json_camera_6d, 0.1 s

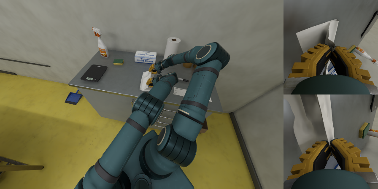R 83 -206 834, -72 24 65, -66 -52 -54, 0. L 59 -82 744, -66 9 75, -66 -53 -53, 0. Camera 606, 0 -60 -80
{"right": {"position": [0.083, -0.206, 0.834], "rotation": [-0.213, 0.820, -0.532, -0.660, -0.522, -0.540], "gripper": 0.000}, "left": {"position": [0.059, -0.082, 0.744], "rotation": [-0.349, 0.844, -0.407, -0.664, -0.529, -0.529], "gripper": 0.000}}

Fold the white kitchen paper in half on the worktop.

{"right": {"position": [0.083, -0.206, 0.834], "rotation": [-0.213, 0.820, -0.532, -0.660, -0.522, -0.540], "gripper": 0.001}, "left": {"position": [0.059, -0.082, 0.744], "rotation": [-0.349, 0.844, -0.407, -0.664, -0.529, -0.529], "gripper": 0.000}}
